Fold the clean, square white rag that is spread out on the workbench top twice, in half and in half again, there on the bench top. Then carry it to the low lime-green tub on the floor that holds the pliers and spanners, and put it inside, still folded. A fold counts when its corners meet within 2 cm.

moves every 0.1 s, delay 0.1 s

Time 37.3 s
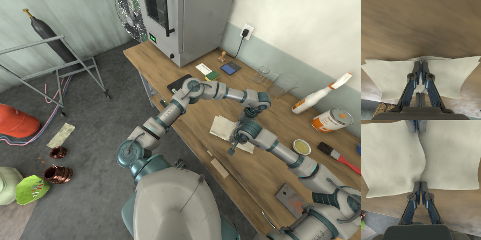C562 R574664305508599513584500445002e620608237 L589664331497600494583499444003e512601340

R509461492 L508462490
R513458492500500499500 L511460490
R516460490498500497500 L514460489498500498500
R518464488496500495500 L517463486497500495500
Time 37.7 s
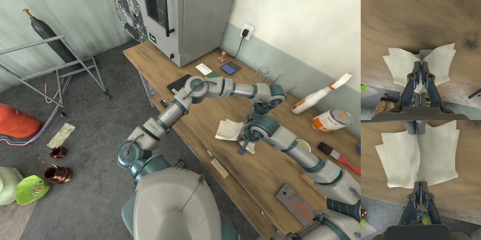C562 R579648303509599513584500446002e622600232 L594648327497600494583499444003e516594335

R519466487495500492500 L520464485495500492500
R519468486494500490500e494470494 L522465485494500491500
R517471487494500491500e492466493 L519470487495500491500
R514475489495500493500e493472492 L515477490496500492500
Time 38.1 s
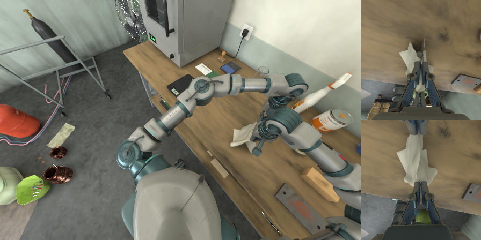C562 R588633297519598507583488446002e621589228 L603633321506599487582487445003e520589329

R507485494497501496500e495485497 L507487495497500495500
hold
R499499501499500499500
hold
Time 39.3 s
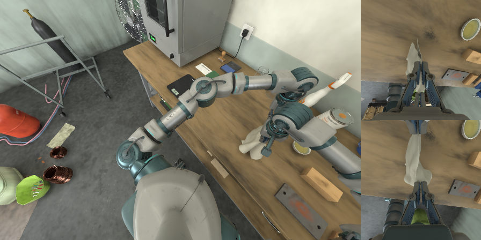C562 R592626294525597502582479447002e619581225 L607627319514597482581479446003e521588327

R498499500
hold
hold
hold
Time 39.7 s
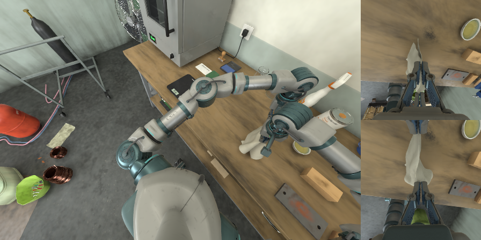C562 R592627294525597502582479447002e619581226 L607627319514597482581479446003e521588327

hold
hold
hold
hold
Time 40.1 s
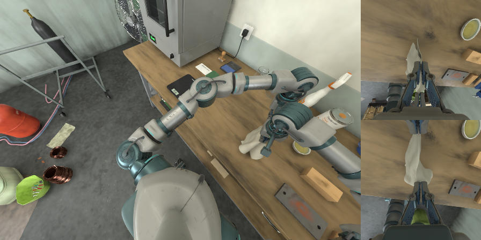C562 R592627294525597502582479447002e619581226 L607627319514597482581479446003e521588327

hold
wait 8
R491504504497500495500e491492514 L491505505497500495500
R483510509494500490500e480481527 L483511509493499490500
R477513515492499487500e471477536 L475513514491499487500
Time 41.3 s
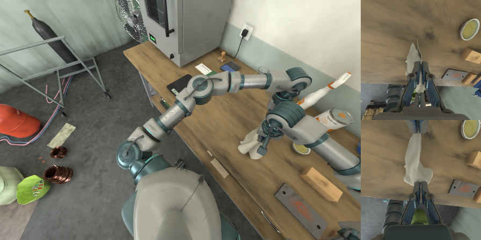C562 R589629296530595499581474447002e616580229 L605629321518596480580474446003e517588332

R475514517492500486500e466481540 L472514516491500486500
R474515517493500488500e464485539 L471515515492500488500
R474516517495500491500e465492537 L471516514493500490500
R474516516497500494500e470503535 L472517515495500493500
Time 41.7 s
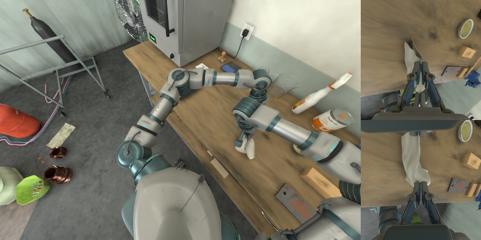C562 R580636303547587488574453452002e603571244 L595636326536588469574453451003e498596348

R473517516497500495500e473511534 L472518516496500495500
R474518517498499496500e472514533 L473518516497501496500
R474520517499499497500e473516530 L473519516497501497500
R474521516500500500500 L474521515499500500500
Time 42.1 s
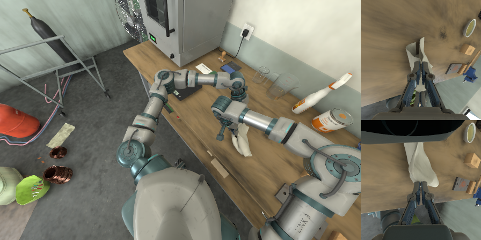C562 R568644310554583484570446454002e589573259 L583645334543583464569444454003e482605357

R475521515503500503500 L476521515502500503500
R477522514504499505500 L477522514503500505500
R477523513504499506500 L477522514504500506500
R477522513504500505500 L476521514503500505500
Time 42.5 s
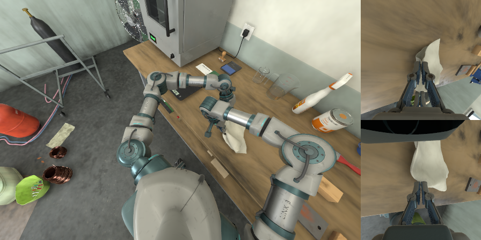C562 R558654318550585486573450453002e582580268 L572655341540585466572448453003e472610359

R478519514503500504500 L476518514503500505500
R481514512503500504500e492519510 L478513511
R485509508 L483508507502500503500
R492504503 L491504503
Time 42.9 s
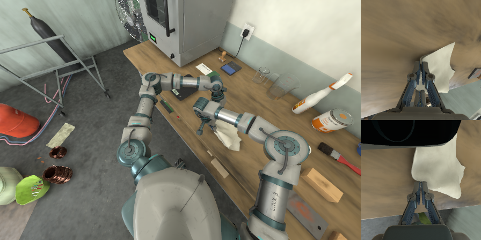C562 R549663324545589489575456451002e577588273 L562663347535589469574454451003e465612360

R498500500501499501500
hold
hold
hold
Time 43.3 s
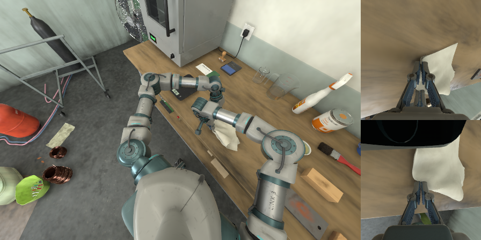C562 R547663325544589491576457451002e576590274 L561664347533589470575456451003e463612360

hold
R501498498 L501498499
R502498497 L502498498
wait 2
L500498499
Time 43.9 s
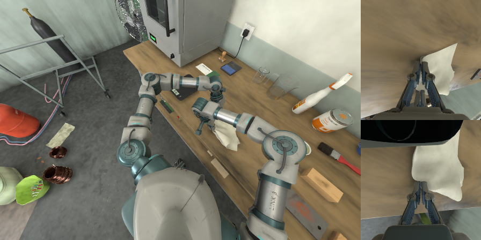C562 R548663324544589491576457451002e576590274 L561663347533589470575456451003e464612360

hold
R499499498500500500517 L500498499500500500516
R496500496500501500500 L501499499500501500500
R495499495500501500526 L501499500500501500523
R496496497 L500497500
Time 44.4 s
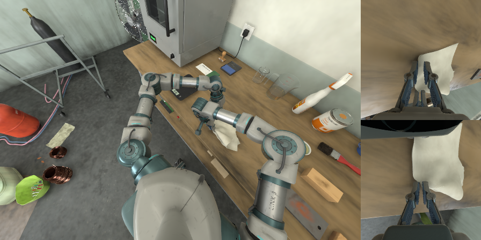C562 R547664324544589490576457451013e576590274 L562663348533589470575456450018e464612360

R495493500 L498493501
R494489502 L494489502
R494485502502500503500 L493485502502500502500
R497480501506500509500 L496480500506500509500e512481498
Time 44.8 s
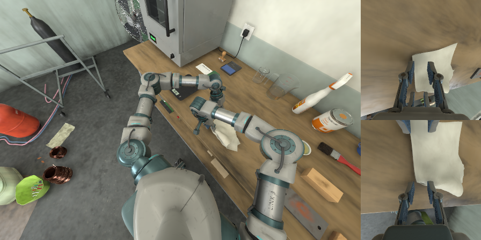C562 R545661324544589490576457450029e574589275 L560661349533589470574456450029e463611360

R501480499507500512503 L497476500509501512504e519473496
R505486498504501511500 L494475505509502509500e510477497
R505490499501501510505 L489475510508502505505e500485498
R507491501499501512500 L483479515508503505500
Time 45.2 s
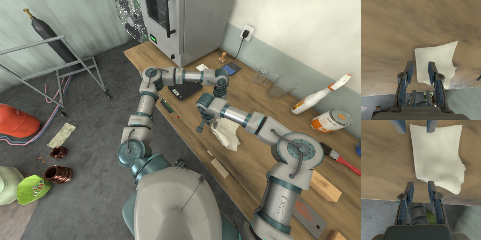C562 R545655326531595497580472447032e583586270 L558653351521596480578471445033e467603360

R510486505499502514506 L479476517508504504503
R512487505500502514500 L472478516507503505500
R514486506502501512508 L466479513507502505500
R518486509503500510500 L461482510505501506500
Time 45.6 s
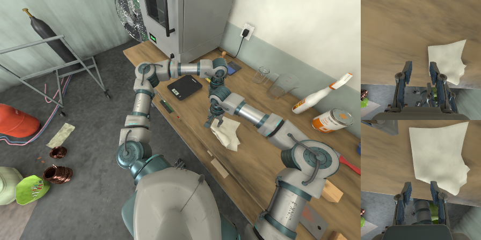C562 R549649327511599496583488446042e591588265 L548643358514598490577483439040e461596359

R517489508503500507500 L458485508504501506500
R510494505 L457487507503500505500
R503497502 L458490506503500505500
R500498500501500500500 L462494506503500505500e475499496
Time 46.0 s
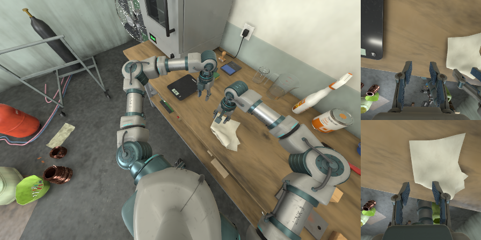C562 R555645331500600499584499445050e596590262 L530636363507600496578492437040e448594358

R500498499501500500505 L469496505502500504500e480499496
L477496502501500503500
R501498499 L485497500501500503500
R501499499500500500497 L494497499
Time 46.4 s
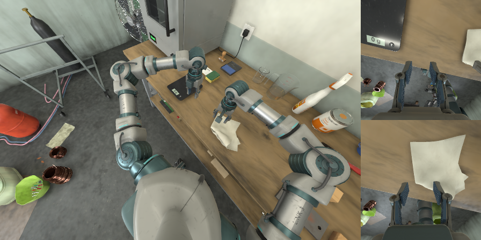C562 R555645331500600500584499445055e596590262 L517634365502600500578498437040e438594356

R501499498
hold
hold
hold
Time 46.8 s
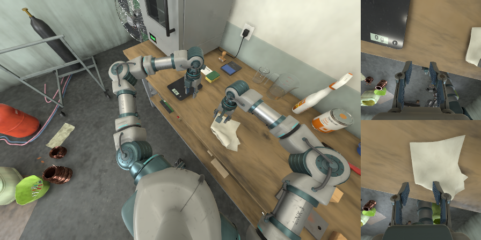C562 R556645331500600500584499445052e596590262 L515634365500600500578500437040e437594356

hold
R509497492501507500500 L509499488500498500500
R519496486501514500503 L518500477500497500504
R529494481500519501503 L527500468500496500500
R534492478500523501503 L532499462500494500500
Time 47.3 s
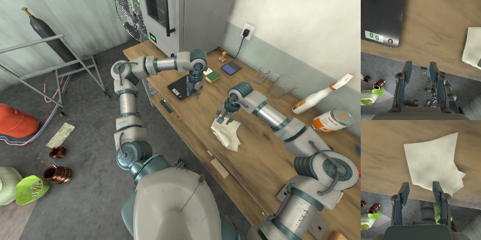C562 R560645328501600500578500437052e601589258 L519635360500600500579500439042e441593356

R537491476500526500494e520492474 L535500458500493500500e534490502
R538492475500527500500e519492472 L536502456500493499500e538490500
R538492473500528500500e519495471 L535503458500494499500e539493499
R538494472499528500500e518497470 L532503462499494499500e538494497
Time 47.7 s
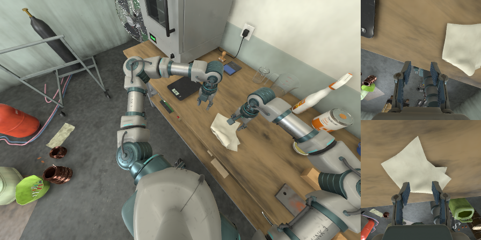C562 R575642319500600501548501412049e610586246 L534636343500600501585500447044e456589357

R539494473499528500500 L531504465499494499500
R538496474500528500500 L529507467500495499500
R537497476500529500500 L529507468500496500500
R536498477499528500503 L530507468500496500500
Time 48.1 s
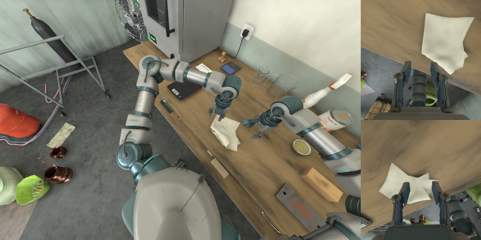C562 R592640308500600501506501400049e618585231 L547639328501600500589500455044e472586355

R535499476499528500500 L530509466500496499500
R534499476500528500497e508500474 L531511464500495499500
R532498476500527500500e506499475 L531511463500495499500
R530497477500526500500 L529511464499496499500
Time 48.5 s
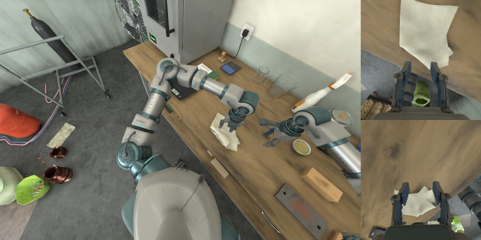C562 R608640298499600501463500407052e623585218 L561643314500600501592500461044e490586350

R526498481499523500500 L525511469499496499500
R522499485499520499500 L522509475500496499500
R517499488500515499500 L517506481
R512498491500511500500 L511504486500498499500
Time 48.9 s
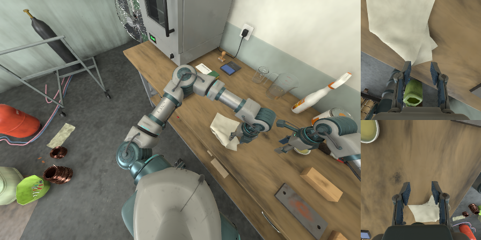C562 R620640290499600500433500426048e624586209 L572648300500600500594500467044e505588342

R505497496500506500500 L504501493
R500498500
hold
hold
